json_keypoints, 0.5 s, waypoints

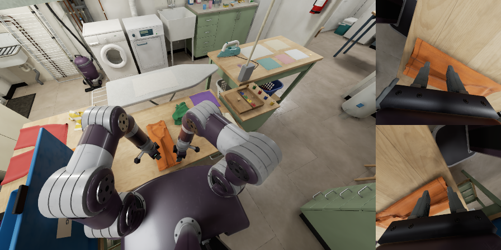R 289 -43 866, -4 24 -97, -97 22 9, 43. L 336 86 877, 2 -12 -99, 90 43 -4, 42. Base. Camera 9 -21 1643, 53 -16 -83, -29 -96 0
{"right": {"points": [293.6, -72.6, 982.7, 319.8, -50.4, 863.4, 258.3, -36.3, 869.4]}, "left": {"points": [333.8, 99.9, 996.4, 363.5, 99.1, 876.1, 307.7, 72.5, 878.4]}, "base": [0.0, 0.0, 0.000]}

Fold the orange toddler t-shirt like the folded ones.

{"right": {"points": [285.6, -56.1, 977.0, 316.5, -33.1, 858.6, 250.5, -41.1, 858.5]}, "left": {"points": [265.8, 100.6, 976.1, 301.4, 86.4, 857.5, 234.2, 77.7, 857.7]}}
